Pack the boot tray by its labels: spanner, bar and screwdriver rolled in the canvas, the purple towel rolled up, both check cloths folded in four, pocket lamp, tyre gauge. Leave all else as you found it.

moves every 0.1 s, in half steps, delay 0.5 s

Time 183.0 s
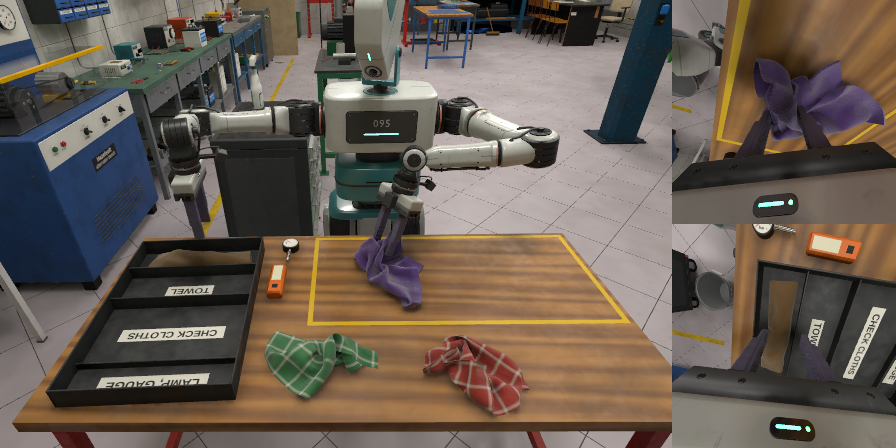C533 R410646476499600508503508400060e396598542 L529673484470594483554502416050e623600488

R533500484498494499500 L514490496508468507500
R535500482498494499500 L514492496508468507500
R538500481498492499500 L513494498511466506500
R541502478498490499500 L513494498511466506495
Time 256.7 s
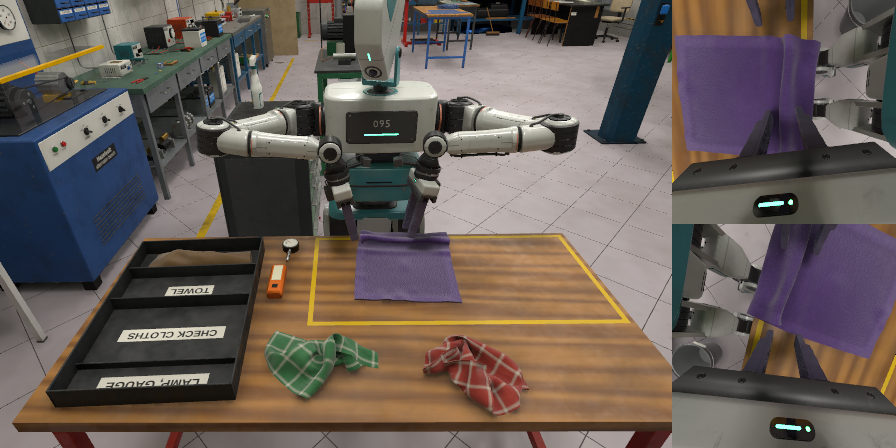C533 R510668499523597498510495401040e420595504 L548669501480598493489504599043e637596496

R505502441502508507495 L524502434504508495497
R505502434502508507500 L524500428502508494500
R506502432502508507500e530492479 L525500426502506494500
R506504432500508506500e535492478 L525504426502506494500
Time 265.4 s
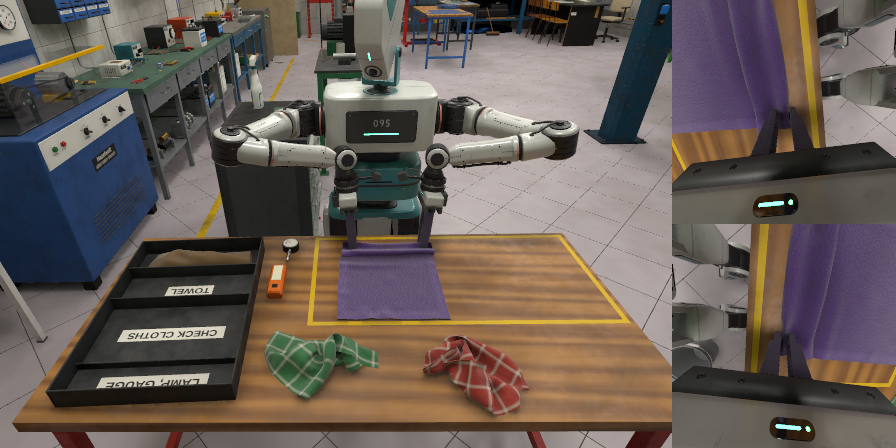C533 R509679499508599485496486401012e431598495 L558679498491599486504514599021e639600497

R499504502500500500506
R497504501502500501500
hold
hold
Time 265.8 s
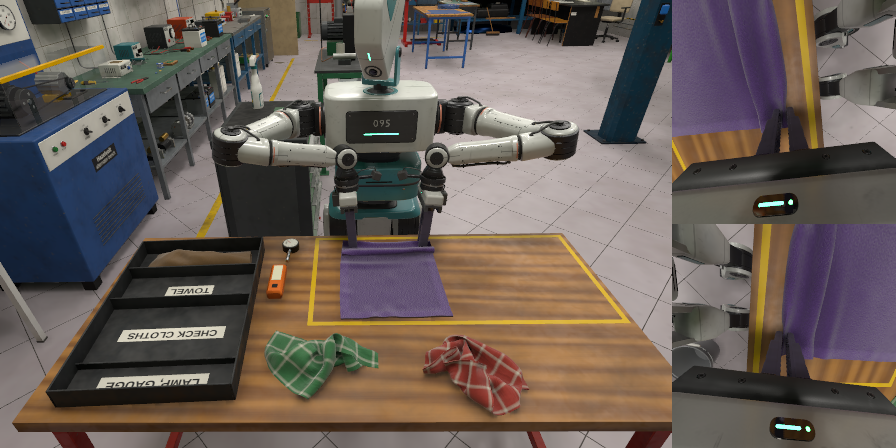C533 R510679500508599486496486401009e431598495 L558679498491599486504514599012e639600497

hold
hold
R498500499508500501490 L501496498508500501495
R497494497517500499500 L499492497517498499500
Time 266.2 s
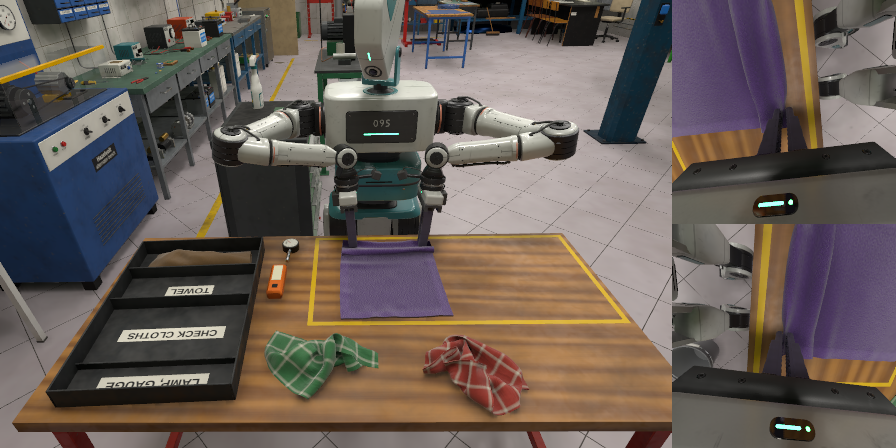C533 R510679500508599486496486401008e431598495 L558679499491599486504514599009e639600497

R498488493522502499500 L500486494522498499500
R497482491523502499500 L501482492523500499500
R497480489523500499500 L501482490523500499500
R499482489523500499500 L501484490523498499500
R498486487525500500500 L500486487525498500500e493494496
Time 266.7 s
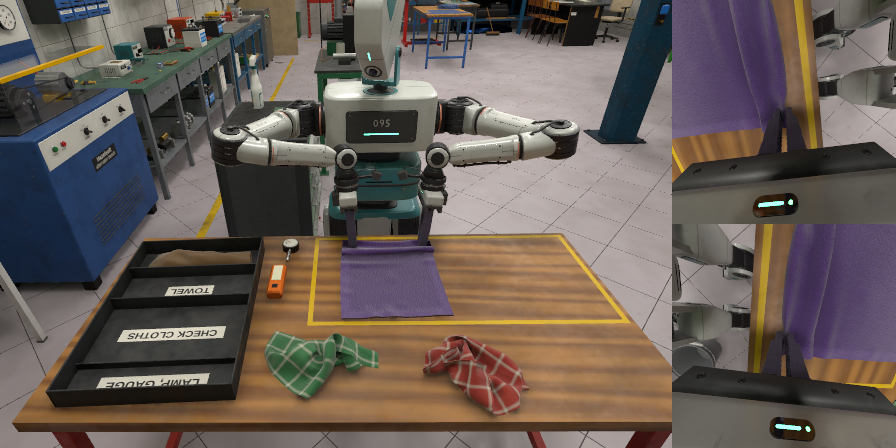C533 R509678500508599490497490401008e431598495 L559678498491599490504510599008e639600498

R497488482527500501500e508502494 L501488485526500498500
R498488480528500499500 L502488482526500498500
R499488478528500499500 L501490479528500499500
R499492478528500499500 L499492477528500499500
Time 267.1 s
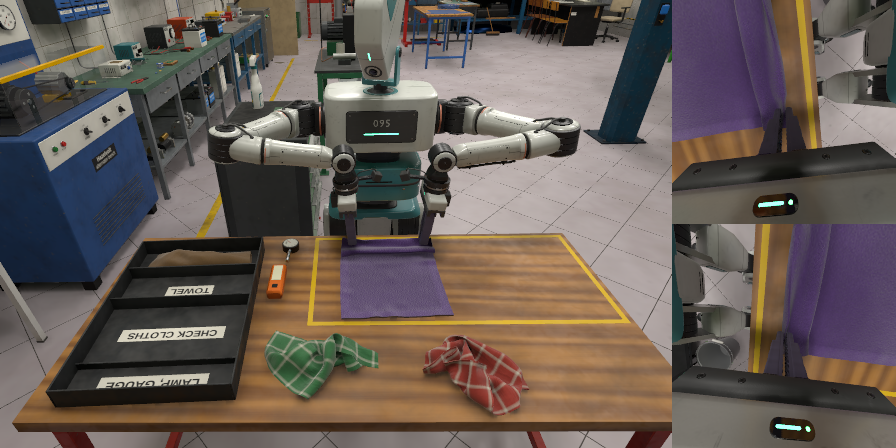C533 R509674498509599507496507400005e428597497 L559675497492599507503493600008e640598498

R499494477528500499500 L501494473528500499500
R499498472530500499500 L502500469530500499500
R499502466529500501500 L501504466530500498500
R499506464529500501500 L499508464528500497500
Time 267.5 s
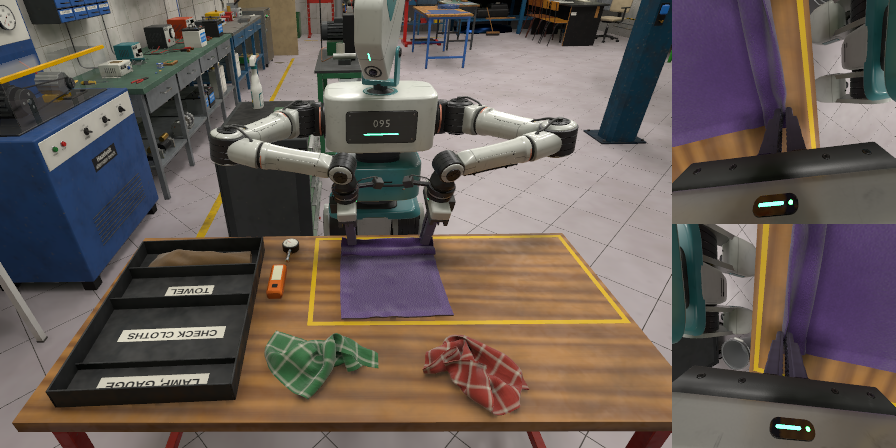C533 R509671494509596527496527404005e430598496 L559671493492596527503473596008e637598496

R499510466528500499500 L499510464526500498500
R499512470523500499500 L501512471523500499500
R500514475519500500500 L501514477522500499500
R499514477517500499500 L501514479518500497500
